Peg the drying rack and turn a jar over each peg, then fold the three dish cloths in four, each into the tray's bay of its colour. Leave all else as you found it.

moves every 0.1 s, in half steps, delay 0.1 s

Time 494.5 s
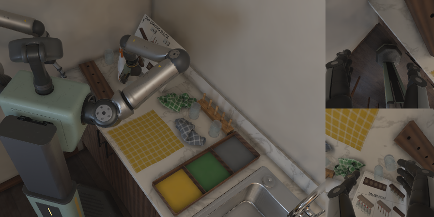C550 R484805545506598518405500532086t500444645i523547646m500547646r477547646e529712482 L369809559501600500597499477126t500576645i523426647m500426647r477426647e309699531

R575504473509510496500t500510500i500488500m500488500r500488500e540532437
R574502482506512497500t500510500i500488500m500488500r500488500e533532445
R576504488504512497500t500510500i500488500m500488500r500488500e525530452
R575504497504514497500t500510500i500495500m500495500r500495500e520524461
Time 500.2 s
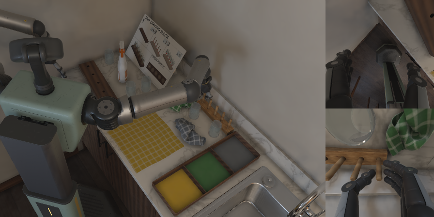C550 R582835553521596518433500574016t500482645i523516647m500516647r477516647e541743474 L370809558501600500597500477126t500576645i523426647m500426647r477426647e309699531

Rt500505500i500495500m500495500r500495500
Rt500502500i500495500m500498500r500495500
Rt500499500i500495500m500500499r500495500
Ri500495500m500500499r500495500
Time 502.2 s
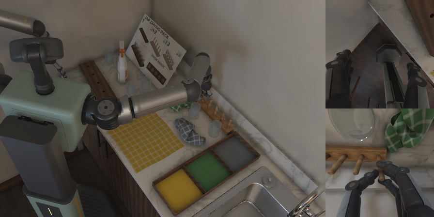C550 R582830553521596519433500574008t500489644i523501644m500515648r477501644e541741473 L370809559501600500597500477126t500576645i523426647m500426647r477426647e309699531

R497468498
R497470498
R498476499
hold
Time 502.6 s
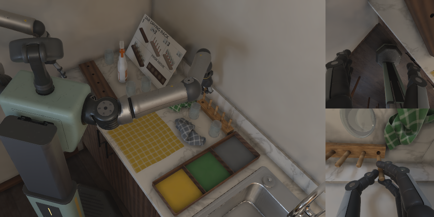C550 R582824553521596519433500574008t500489644i523501644m500515648r477501644e541739473 L370809558501600500597500477126t500576645i523426647m500426647r477426647e309699531

hold
hold
Rt500507498m500484494
R495486497
R489450496
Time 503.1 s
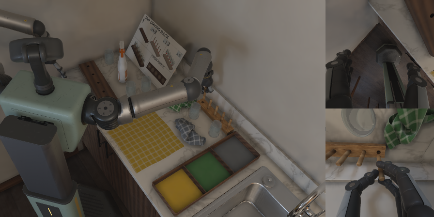C550 R582824553521596518433500574008t500489644i523501644m500515648r477501644e541739473 L370809558501600500597500477126t500576645i523426647m500426647r477426647e309699531

R475424495500498500500
R448430491500494500500t500509497i500499500r500499500e500470484
R425452490500490500500
R415476489500488500500t500511495i500498499m500483493r500498499
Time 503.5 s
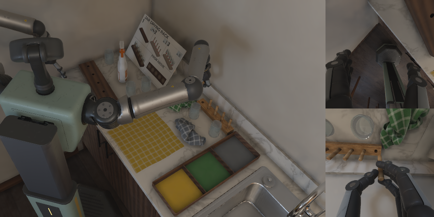C550 R574811552520596520430500572008t500489645i523500644m500515648r477500644e542734469 L369809558501600500597500477126t500576645i523426647m500426647r477426647e309699531

R409492490500488500500t500513494i500497499m500482492r500497499
R406498491500486500500t500511495i500499499r500499499
R406498491499486502500t500512494i500498499m500481492r500498499
R404498487497486501500t500509496i500501500m500483492r500501500e498490499
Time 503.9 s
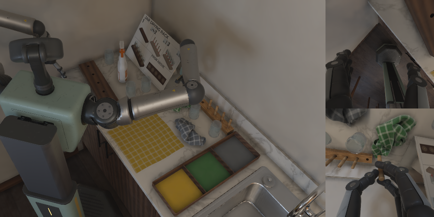C550 R555809551518596522424500564008t500490645i523498643m500515648r477498643e543734463 L370809558501600500597500477126t500576645i523426647m500426647r477426647e309699531

R404498487500486500500t500508497m500483493
R403496489500486500500t500510496i500501500m500481492r500501500
R406498488499486502500t500512495i500499500r500499500e492480514
R406498491499486502500t500507497i500501501m500483493r500501501e490472517
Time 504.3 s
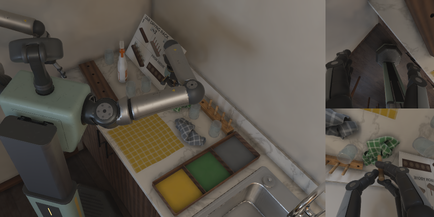C550 R534809549516596523417500556008t500490645i523499643m500515648r477499643e543733463 L369809558501600500597500477126t500576645i523426647m500426647r477426647e309699531

R408498492499486502500t500509496i500500501m500482492r500500501
R406498495499484502500t500506498i500502501m500483493r500502501
R408500501500482500500i500501500r500501500
R408500505500478500500
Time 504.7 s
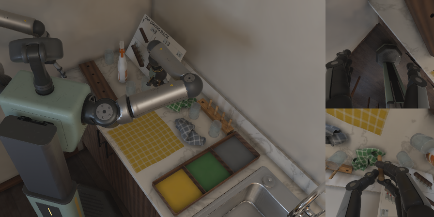C550 R514808548513596525411500546008t500489645i523500644m500515648r477500644e541728468 L369809558501600500597500477126t500576645i523426647m500426647r477426647e309699531

R409500511499476502500t500507497m500484493e477480549
R407500514499476502500e471476555
R410502514500478500500e468480558
R410502514500478500500e465484558
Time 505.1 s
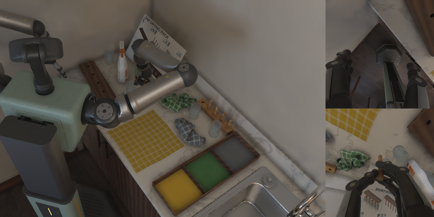C550 R493809551508596526405500530008t500488645i523500644m500514648r477500644e536724478 L369809559501600500597500477126t500576645i523426647m500426647r477426647e309699531

R411502512500476500500e463488557
R410500514500476500500e460488558
R412500514500478500500e456488558
R409502515499478502500e452490558
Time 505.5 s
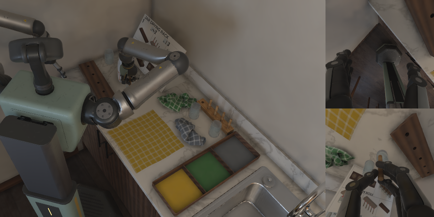C550 R473809554504596527401501513008t500488645i523500644m500514647r477500644e527720491 L369809559501600501597500477126t500576645i523426647m500426647r477426647e309699531

R411502519501478503500e451494555
R414502527502478501500
R421504538499480502500
R430506550499484502500
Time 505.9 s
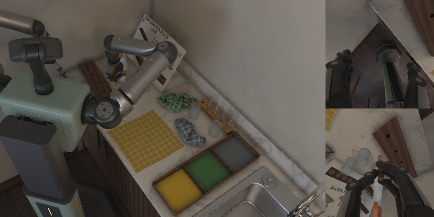C550 R454810560499596527400500496008t500488645i523500644m500514647r477500644e516718503 L369809559501600501597499477126t500576645i523426647m500426647r477426647e309699531

R436508560501488503500
R438508566500488504500t500509496i500499500m500483493r500499500e442512546
R442508566500488504500t500512495i500498499m500482492r500498499e440510542
R441506568503488504500t500510496i500499500m500483493r500499500e436512540
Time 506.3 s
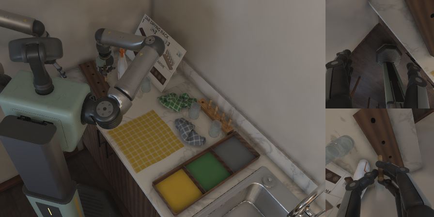C550 R439813574494596526401498486008t500489645i523500644m500514647r477500644e503720514 L369809559501600500597499477126t500576645i523426647m500426647r477426647e309699531

R442508566503488504500t500512495i500499499m500482492r500499499e436516537
R442508566500490504500t500509496m500483492
R443508569501490503500t500507497i500501500m500484493r500501500
R443510569501488503500t500509497m500483493
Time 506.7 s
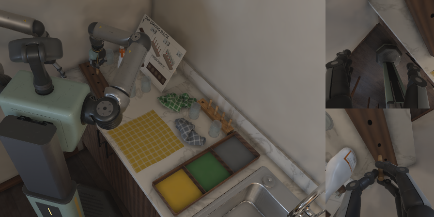C550 R426815589490596525403495478008t500489645i523498643m500514647r477498643e488723522 L369809559501600501597499477126t500576645i523426647m500426647r477426647e309699531

R443512569501490503500
R446516568503492504500t500512495i500499500m500482492r500499500
R452522565t500514493i500497499m500481491r500497499
R463526557502498501500t500517491i500496498m500479490r500496498
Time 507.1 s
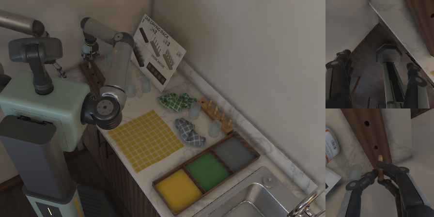C550 R414819605486596524404493471008t500489645i523499643m500514647r477499643e469729528 L369809559501600500597499477126t500576645i523426647m500426647r477426647e309699531

R472522546t500518491i500496498m500478490r500496498
R479516534t500519491i500496498m500476489r500496498
R488510521t500517492i500498499r500498499
R496504507t500510496i500501501m500478490r500501501
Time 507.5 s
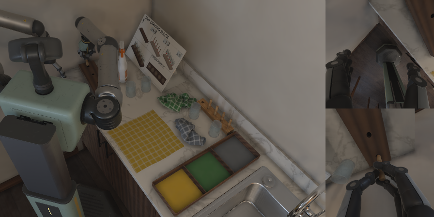C550 R407823615486596524405493471007t500492644i523495641m500516648r477495641e452738530 L369809559501600500597499477126t500576645i523426647m500426647r477426647e309699531

R501500498t500504499i500505503m500481492r500505503
Ri500506503r500506503
Ri500504502r500504502
Rm500483493
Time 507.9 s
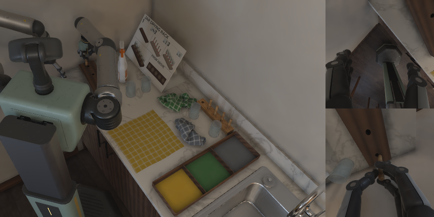C550 R407824615486596524405493471008t500489645i523499644m500515648r477499644e449739530 L369809559501600500597499477126t500576645i523426647m500426647r477426647e309699531

hold
R504498493
R507500492
hold
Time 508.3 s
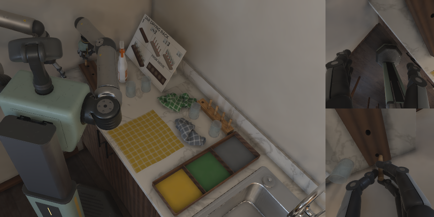C550 R407824615486596524405493471008t500489646i523500644m500515647r477500644e450739530 L369809559501600500597499477126t500576645i523426647m500426647r477426647e309699531

R503498495
hold
hold
R502500497501500498500
R504504497503500495500
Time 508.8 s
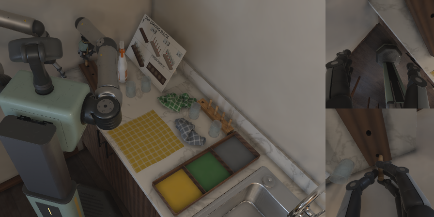C550 R407824615486596524405493471008t500489646i523500644m500515647r477500644e450739530 L369809559501600500597499477126t500576645i523426647m500426647r477426647e309699531

R503506499504500493500
R503508499505500491500
R503506499505500491500
R502504497
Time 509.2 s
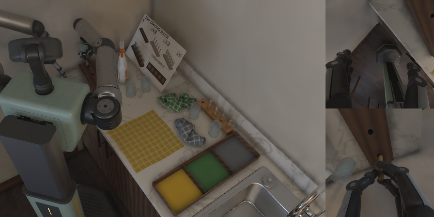C550 R408826616491596527404499471008t500489646i523500644m500515647r477500644e447740530 L369809559501600500597499477126t500576645i523426647m500426647r477426647e309699531

R502502497502500497500
hold
R503498495
hold
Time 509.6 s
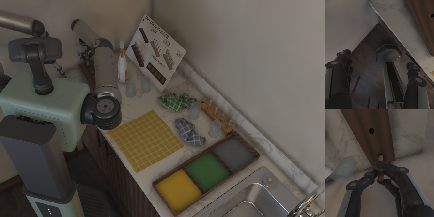C550 R408827616494596528404502471008t500489646i523500644m500515647r477500644e446740530 L369809559501600500597499477126t500576645i523426647m500426647r477426647e309699531

hold
R502498497
R502500497
R503504495
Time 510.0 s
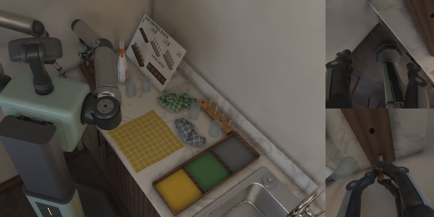C550 R408827616494596528404502471008t500489646i523500644m500515647r477500644e446740530 L369809559501600500597499477126t500576645i523426647m500426647r477426647e309699531

R503504495
R503504495
R502504497
R502506497
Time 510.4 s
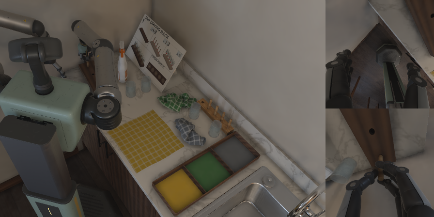C550 R408828616494596528404502471008t500489646i523500644m500515647r477500644e446741530 L369809559501600500597499477126t500576645i523426647m500426647r477426647e309699531

R502508497
R503508495
R503506495
hold
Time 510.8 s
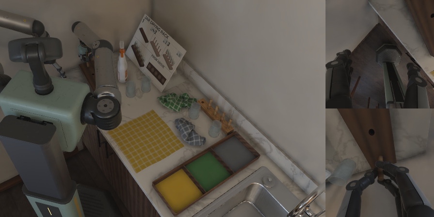C550 R408830616494596528404502471008t500489646i523500644m500515647r477500644e445742530 L369809559501600500597499477126t500576645i523426647m500426647r477426647e309699531

hold
hold
R500500496
R500504496
R500506496
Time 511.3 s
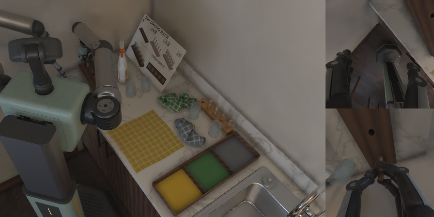C550 R408831616494596528404502471008t500489646i523500644m500515647r477500644e445743530 L369809559501600500597499477126t500576645i523426647m500426647r477426647e309699531

R503504495
R503504495
R503504495
R503506495
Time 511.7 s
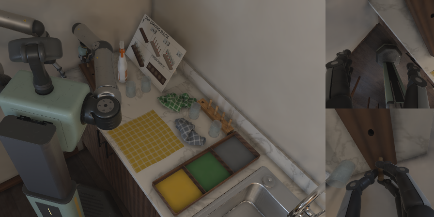C550 R408832616494596528404502471008t500489646i523500644m500515647r477500644e445744530 L369809559501600500597499477126t500576645i523426647m500426647r477426647e309699531

R503506495
R502504497
R502502497t500509496i500499500r500499499
R503504495t500512495i500498499m500485494r500497499
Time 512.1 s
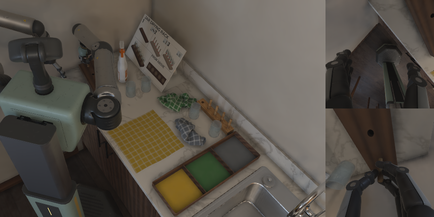C550 R408834616494596528404502471005t500489645i523500644m500512646r477500644e445745530 L369809559501600500597499477126t500576645i523426647m500426647r477426647e309699531

R503504495t500514493i500497498m500484493r500496498
R502504497t500516493i500496498m500483493r500495498
Rt500518491i500496498m500481492r500494497
Rt500520490i500496498m500480491r500493496
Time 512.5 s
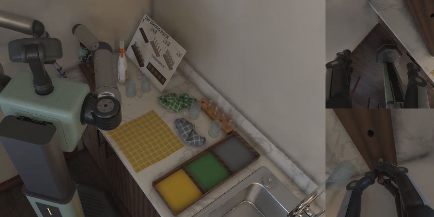C550 R408834616494596528404502471004t500490645i523497643m500511646r477499644e445745530 L369809558501600500597499477126t500576645i523426647m500426647r477426647e309699531

Rt500520489i500496498r500492496
Rt500515492i500498499m500484493r500494497
R502500497t500505498i500501500m500494498r500498499
Rt500499500i500503501m500501500r500501500
R502498497t500499500
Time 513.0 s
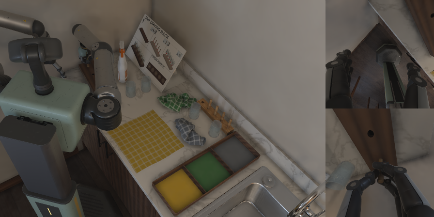C550 R408834616494596528404502471004t500490645i523494641m500512646r477499644e445745530 L369809559501600500597499477126t500576645i523426647m500426647r477426647e309699531

R502498497t500499500i500503501m500501500r500501500
R502496497t500499500i500503501r500501500
Rt500497500i500504501m500502500r500503500
Rt500493500i500511502m500506500r500512501
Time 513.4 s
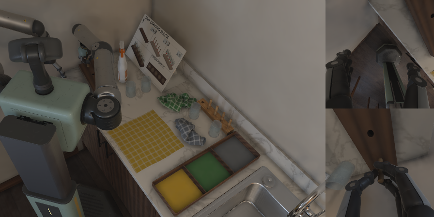C550 R408834616494596528404502471008t500488645i523497642m500514647r477500644e445745530 L369809559501600500597499477126t500576645i523426647m500426647r477426647e309699531

R503494495t500488499i500517503m500511499r500518501
R503492495t500488500i500520504m500512500r500520502
R503490495t500493500i500516503m500507500r500513502
R502488497m500502500
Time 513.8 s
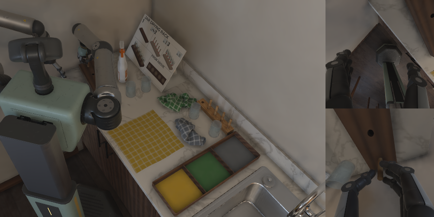C550 R408833616494596528404503471026t500479645i523511645m500523646r477516645e445744530 L369809559501600500597499477126t500576645i523426647m500426647r477426647e309699531

R502482497i500505500m500498500
R501476494m500497500
R503472495m500497500
R503472495i500501500
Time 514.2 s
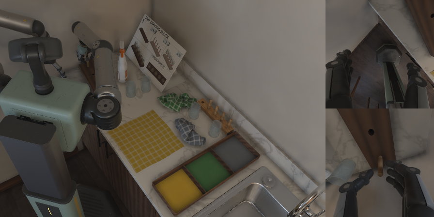C550 R408830616494596528404502471030t500476645i523521646m500524646r477522647e446742530 L369809559501600500597499477126t500576645i523426647m500426647r477426647e309699531

R503476495
R503480495
R502486497
R502492497
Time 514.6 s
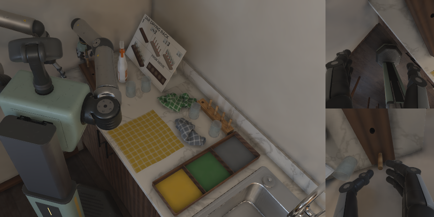C550 R408824616494596528404502471028t500476645i523522646m500522646r477522647e446739530 L369809559501600500597499477126t500576645i523426647m500426647r477426647e309699531

hold
hold
R499500497t500502500i500499500m500499500r500498500
R496500500t500505500i500496500m500496500r500495500
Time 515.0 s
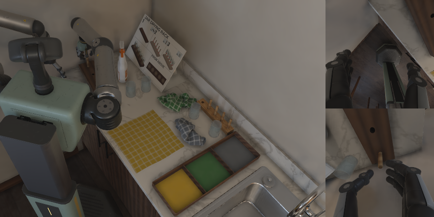C550 R408824616494596528404502471028t500476645i523522646m500522646r477522647e446739529 L369809559501600500597499477126t500576645i523426647m500426647r477426647e309699531

R497500498
R500502496t500505500i500496500m500496500r500495500
R505502496t500505500i500496500m500496500r500495500
R505502496t500505500i500496500m500496500r500495500
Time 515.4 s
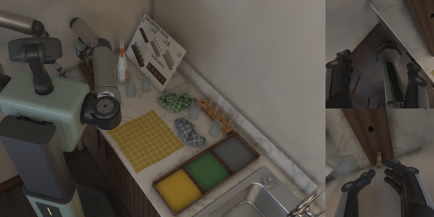C550 R407825617494596528404502471020t500481645i523518646m500518646r477517647e444740529 L369809559501600500597499477126t500576645i523426647m500426647r477426647e309699531

Rt500505500i500496500m500496500r500495500
R502500497t500505500i500496500m500496500r500495500
R502500497t500505500i500496500m500496500r500495500
R501502494t500505500i500496500m500496500r500495500
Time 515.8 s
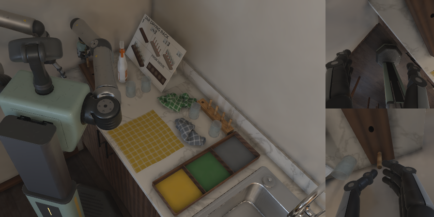C550 R407825617494596528404502471008t500487645i523513646m500513646r477510647e444741529 L369809559501600500597499477126t500576645i523426647m500426647r477426647e309699531

Rt500505500i500496500m500495500r500495500
R503500495t500505500i500496500m500495500r500495500
R503502495t500504500i500496500m500495500
R503504495t500503500i500496500m500495500
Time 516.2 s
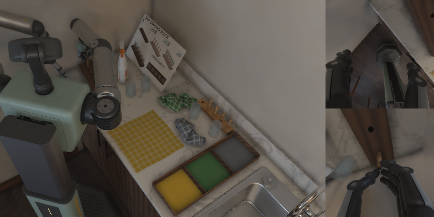C550 R407826617494596528404502471000t500492645i523509646m500509647r477506647e444741529 L369809559501600500597499477126t500576645i523426647m500426647r477426647e309699531

R502506497t500501500i500501500m500499500
R502506497t500507497i500497499m500496498r500496498
R501504494t500505498i500499500m500498499r500498499
R501506494t500511494i500495498m500494497r500494497
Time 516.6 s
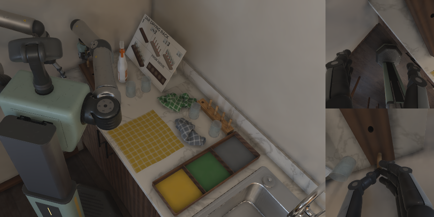C550 R407827617494596528404502471000t500494645i523507646m500508647r477503646e443742529 L369809559501600500597499477126t500576645i523426647m500426647r477426647e309699531

R503508495t500518490i500492496m500489495r500491496
R503510495t500523486i500489495m500485493r500489495
R503512495
R501514494
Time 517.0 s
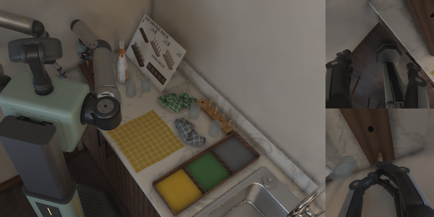C550 R407827617494596529404502471000t500498643i523498642m500512647r477494642e443742529 L369809558501600501597499477126t500576645i523426647m500426647r477426647e309699531

Rt500519488i500499499
hold
hold
R502508492
R502502492
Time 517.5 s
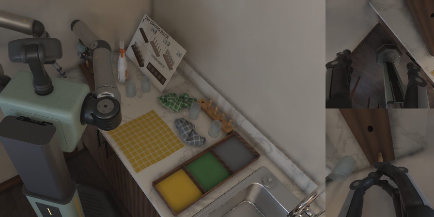C550 R407827617493596529404502471000t500499643i523495641m500513647r477491641e443742529 L369809558501600501597499477126t500576645i523426647m500426647r477426647e309699531

R503496495
R503490495
R502490492500500500500t500513492i500501501m500481493r500501501
R502490492t500510494m500482493r500503501
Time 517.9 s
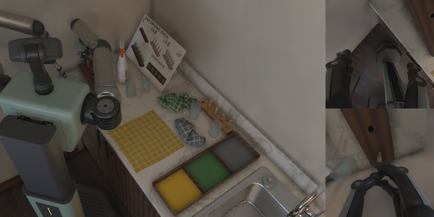C550 R407826617494596528404502471000t500504640i523495641m500513648r477491641e443742529 L369809559501600500597499477126t500576645i523426647m500426647r477426647e309699531

hold
Rt500509495i500501501m500482494
Rt500509494m500482493
Rr500501501
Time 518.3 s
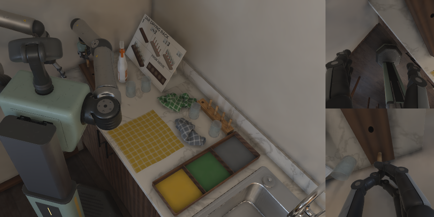C550 R407825617493596528404502471000t500503641i523497642m500513648r477494642e444741529 L369809559501600500597499477126t500576645i523426647m500426647r477426647e309699531

Rt500507496i500502501m500484494r500502501
Rt500504497i500503501m500486495r500503502
R503496495t500498499i500507502m500491496r500508502
Rt500485502i500515504m500501498r500517504
R502496497t500481502i500517503m500509499r500522503
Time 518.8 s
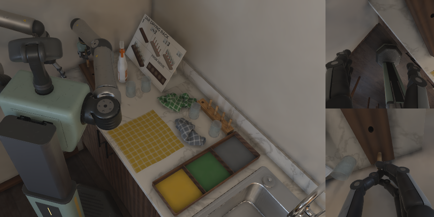C550 R407825617493596528404502471000t500500642i523501644m500512648r477499644e444741529 L369809559501600500597499477126t500576645i523426647m500426647r477426647e309699531

Rt500479502i500518502m500511499r500520502
R503500495t500483502m500509500
R503502495t500490501
R503504495t500495501m500501500
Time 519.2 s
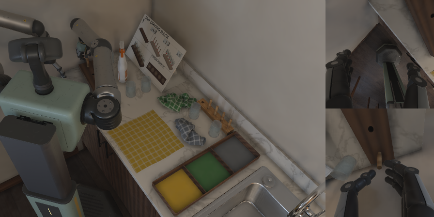C550 R407825617494596528404502471026t500479644i523520646m500522647r477520646e444741529 L369809559501600500597499477126t500576645i523426647m500426647r477426647e309699531

R503506495
R503510495
R502512497t500500501m500499499
R502514497m500499500
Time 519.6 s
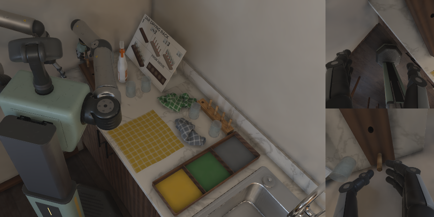C550 R407827617493596528404502471027t500477645i523521646m500522647r477521646e444742530 L369809559501600500597499477126t500576645i523426647m500426647r477426647e309699531

R503516495
R503514495
R503512495
R501510494
